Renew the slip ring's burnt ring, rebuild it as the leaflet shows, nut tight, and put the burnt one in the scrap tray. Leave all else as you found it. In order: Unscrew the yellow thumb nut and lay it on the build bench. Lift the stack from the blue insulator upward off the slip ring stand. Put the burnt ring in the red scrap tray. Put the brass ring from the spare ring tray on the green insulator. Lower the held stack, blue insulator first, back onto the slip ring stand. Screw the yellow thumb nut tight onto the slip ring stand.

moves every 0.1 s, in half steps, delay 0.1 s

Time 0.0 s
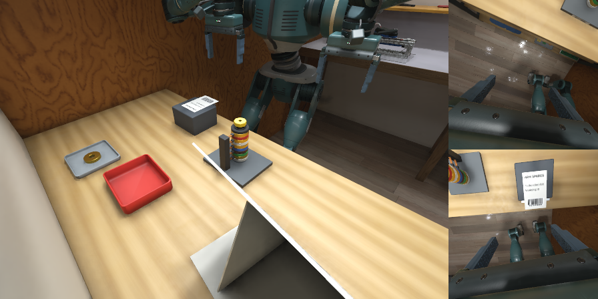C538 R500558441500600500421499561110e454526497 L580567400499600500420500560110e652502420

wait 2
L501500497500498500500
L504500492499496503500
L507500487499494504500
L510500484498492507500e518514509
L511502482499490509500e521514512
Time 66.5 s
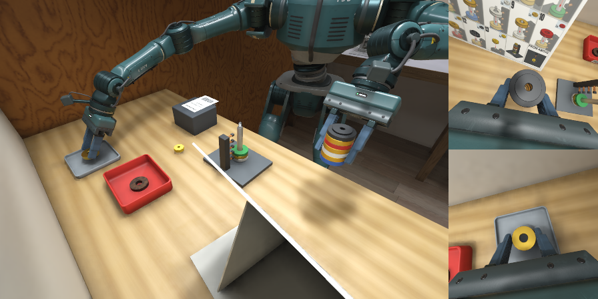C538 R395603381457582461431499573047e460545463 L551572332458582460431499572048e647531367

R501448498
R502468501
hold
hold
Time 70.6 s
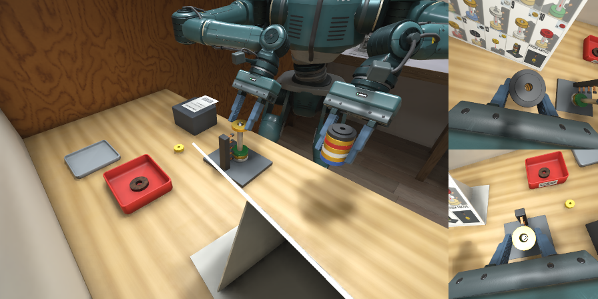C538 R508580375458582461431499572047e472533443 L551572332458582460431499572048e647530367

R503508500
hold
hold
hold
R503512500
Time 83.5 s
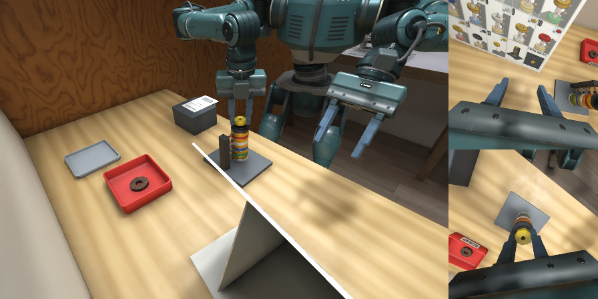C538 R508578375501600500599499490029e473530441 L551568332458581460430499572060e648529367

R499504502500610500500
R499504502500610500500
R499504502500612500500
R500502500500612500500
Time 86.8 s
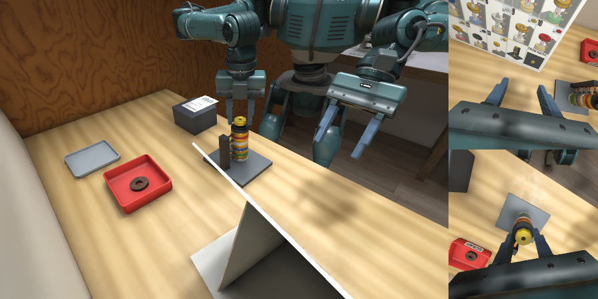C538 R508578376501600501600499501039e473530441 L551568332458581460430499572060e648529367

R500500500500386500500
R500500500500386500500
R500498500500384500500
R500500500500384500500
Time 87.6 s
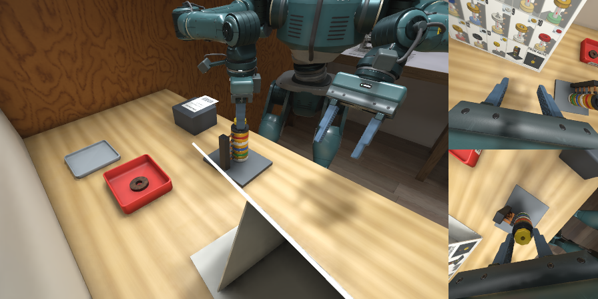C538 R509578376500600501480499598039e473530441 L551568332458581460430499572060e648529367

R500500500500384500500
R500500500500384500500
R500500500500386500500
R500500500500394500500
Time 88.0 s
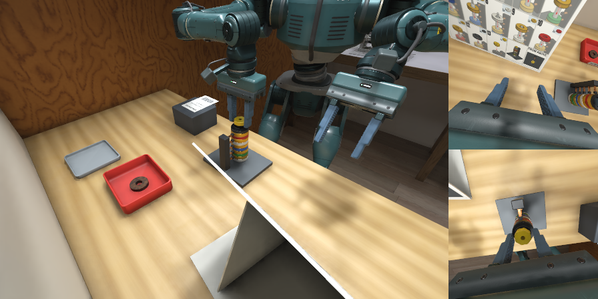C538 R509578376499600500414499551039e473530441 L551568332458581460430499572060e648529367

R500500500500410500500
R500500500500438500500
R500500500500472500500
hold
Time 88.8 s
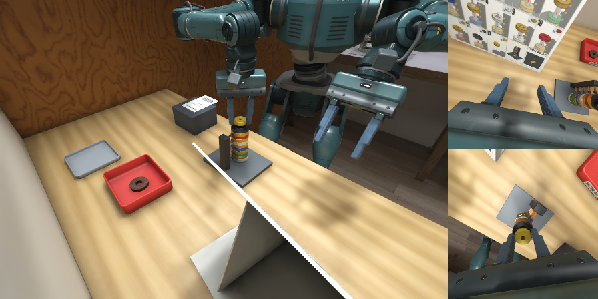C538 R509578376500600500400500496030e472530441 L551568332458581460430499572060e648529367

hold
R500500500500516500500
R500500500500544500500
R500500500500574500500
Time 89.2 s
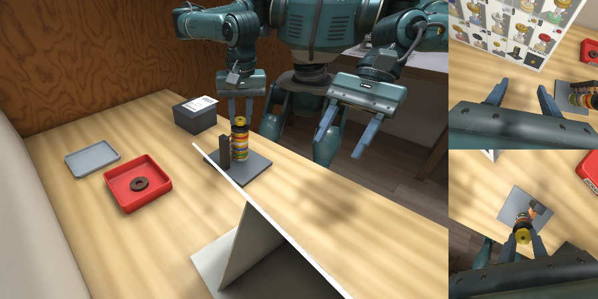C538 R509578376500600500400500504029e473530441 L551568332458581460430499572060e648529367

R500500500500596500500
R500500500500608500500e501494498 Le501500498
R500500500500614500500
R500500500500616500500
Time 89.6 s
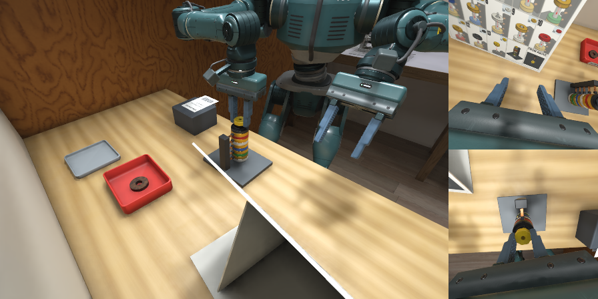C538 R509578376500600500434500575029e473529441 L551568332458581460430499572060e648529367

R500500500500616500500
R499500502500616500500
R499500502500616500500
R499500502500616500500
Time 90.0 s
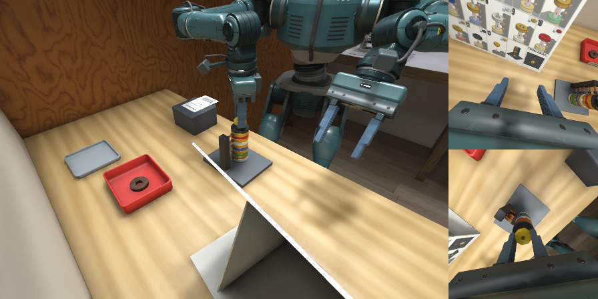C538 R509578375500600500511500599029e473530441 L551568332458581460430499572060e648529367

R499500502500614500500
R499500502500616500500
R499500502500616500500
R499500502500616500500
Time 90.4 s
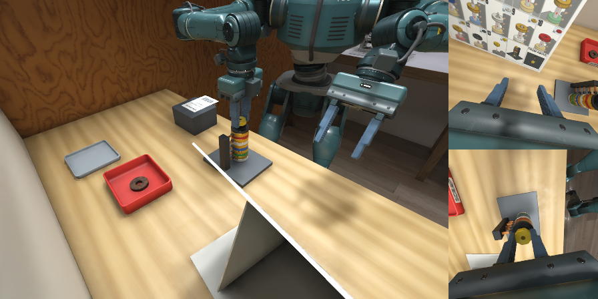C538 R509578375500600500574500567029e473530441 L551568332458581460430499572060e648529367

R499500502500616500500
R499500502500616500500
R499500502500616500500e497492500
R499500502500616500500
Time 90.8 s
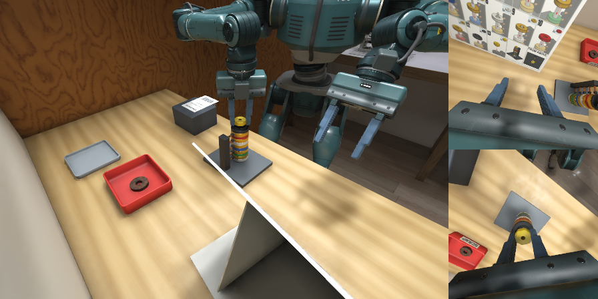C538 R508578375501600500600499490029e473531441 L551568332458581460430499572060e648529367

R499500502500614500500
R499500502500614500500
R499500502500616500500
R500500503500616500500
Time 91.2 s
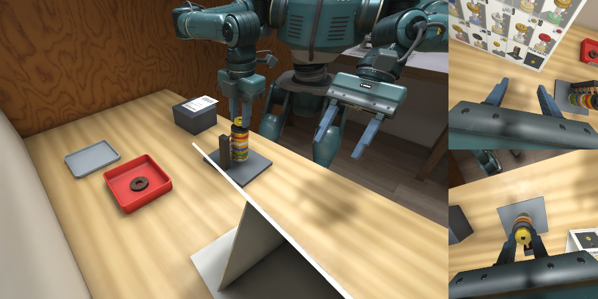C538 R508578376500600499552499414029e473530441 L551568332458581460430499572060e648529367

R500500503500616500500
R500500503500616500500
R500500500500616500500
R500500500500606500500
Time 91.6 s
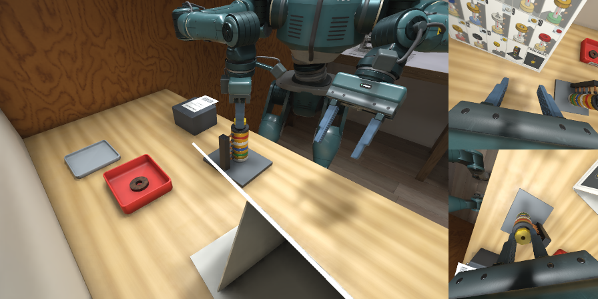C538 R509578376500600499471499404029e473530441 L551568332458581460430499572060e648529367

R500500500500588500500
R500500500500560500500
R500500500500530500500
hold
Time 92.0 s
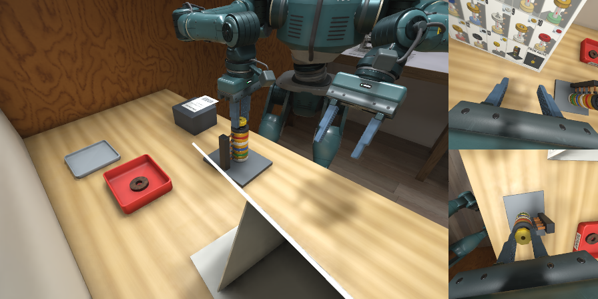C538 R509579376500600500433499426029e473531441 L551568332458581460430499572060e648529367

hold
R500500500500500500515
R500500500500500500510
hold
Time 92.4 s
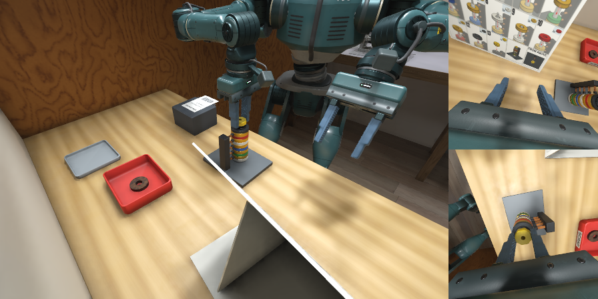C538 R509579376500600500431499427039e473531441 L551568332458581460430499572060e648529367

hold
R500500500500494500500
R500500500500470500500
R500500500500442500500
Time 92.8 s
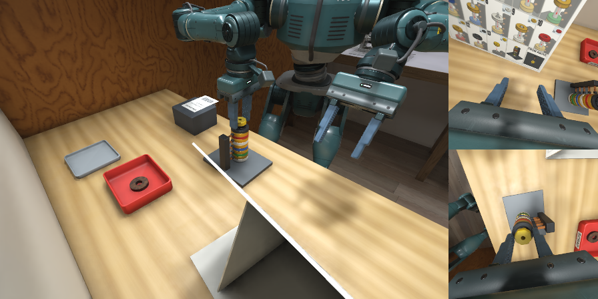C538 R509579376500600500438499422039e473531441 L551568332458581460430499572060e648529367

R500500500500414500500
R500500500500396500500
R500502500500388500500
R502502501500386500500
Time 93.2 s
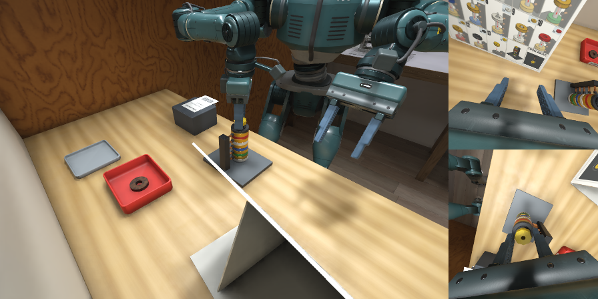C538 R508579376500600499502499400039e473531441 L551568332458581460430499572060e648529367

R502502501500384500500
R500500500500384500500
R500500500500384500500
R500500500500384500500
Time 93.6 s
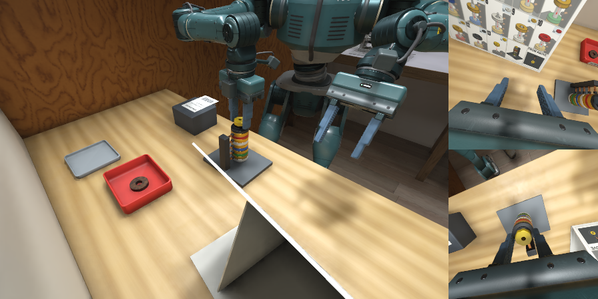C538 R508579376500600500576500434039e473531441 L551568332458581460430499572060e648529367

R500500500500384500500
R500498500500386500500
R500498500500386500500
R500500500500384500500
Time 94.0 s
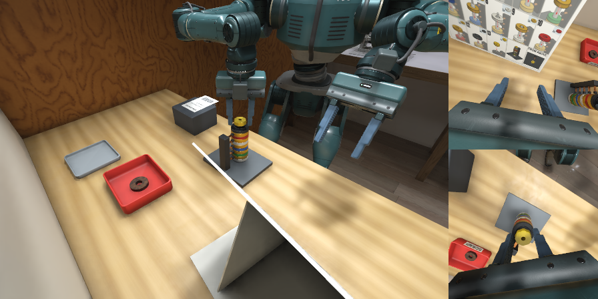C538 R509579376500600500599500511039e473530441 L551568332458581460430499572060e648529367

R500500500500384500500
R500500500500384500500
R500500500500386500500
R500500500501386498500
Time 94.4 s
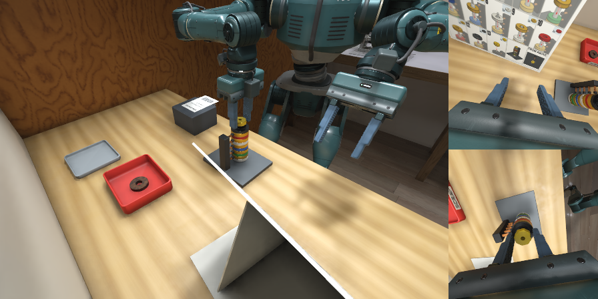C538 R509579376500600501566500575039e473530441 L551568332458581460430499572060e648529367

R500500500501386498500
R500500500500384500500
R500500500500384500500
R500500500500384500500
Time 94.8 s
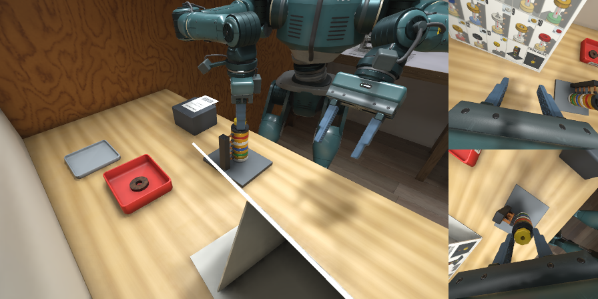C538 R509579376500600501490499599039e473530441 L551568332458581460430499572060e648529367

R500500500500386500500
R500500500500386500500
R500500500500384500500
R500500500500386500500
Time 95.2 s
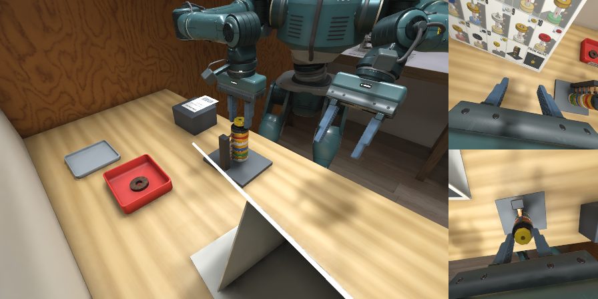C538 R509579376499600500414499551039e473530441 L551568332458581460430499572060e648529367

R500500500500402500500
R500500500500424500500
R500500500500456500500
hold
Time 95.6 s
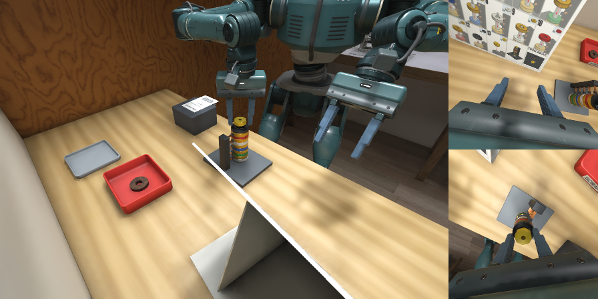C538 R509579376499600500400499498039e473530441 L551568332458581460430499572060e648529367

R500500500500498500500
R500500500500500500461
hold
hold
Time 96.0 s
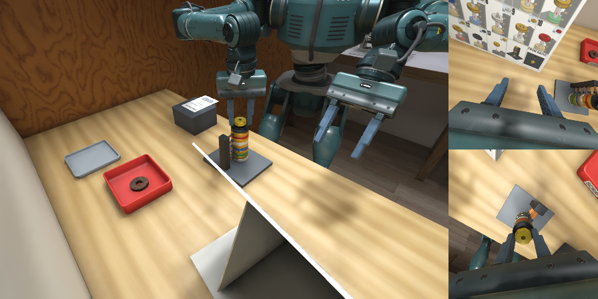C538 R509579376499600500400499497031e473530441 L551568332458581460430499572060e648529367

hold
R500500500500504500500
R500500500500528500500
R500498500500558500500
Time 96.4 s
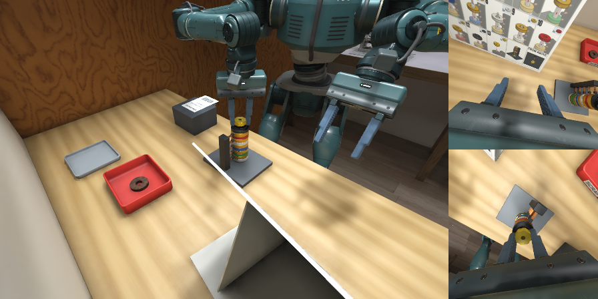C538 R509579376499600500400499499029e472530441 L551568332458581460430499572060e648529367

R500500500500586500500e500494500
R500500500500604500500
R500500500500614500500
R498500499500616500500
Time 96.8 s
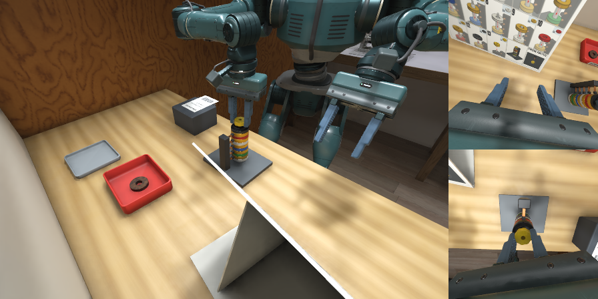C538 R509579376499600500420499559029e473529441 L551568332458581460430499572060e648529367

R498500499500616500500
R499500502500616500500
R499500502500616500500
R499500502500616500500
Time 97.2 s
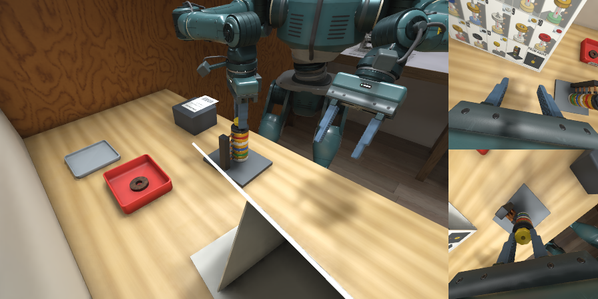C538 R509579375500600501490499600029e473530441 L551568332458581460430499572060e648529367

R499500502500616500500
R499500502500616500500
R499500502500616500500e496494502
R499500502500616500500
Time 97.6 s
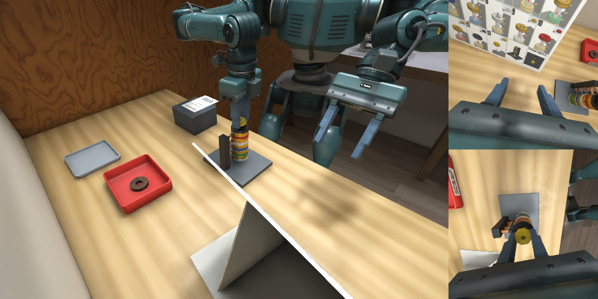C538 R509579375501600501574499567029e473530441 L551568332458581460430499572060e648529367

R500500503500616500500
R500500503500614500500
R500500503500614500500
R500500503500616500500
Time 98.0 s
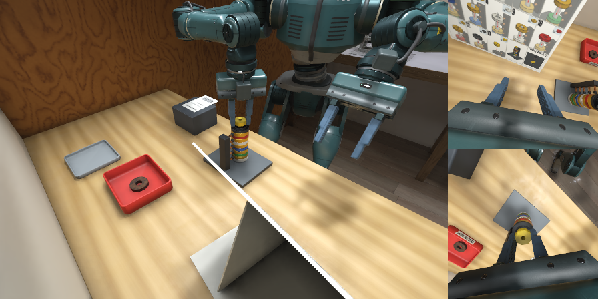C538 R508579375501600500600499491029e473530441 L551568332458581460430499572060e648529367

R500500503500616500500
R500500503500616500500
R502500501500614500500
R502500501500614500500
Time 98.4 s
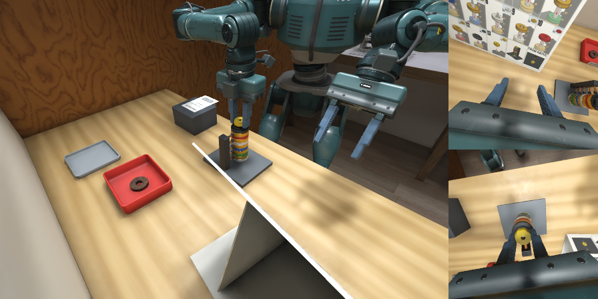C538 R508579376501600499560499420029e473530441 L551568332458581460430499572060e648529367

R502500501500616500500
R502500501500616500500
R502500501500616500500
R502500501500612500500
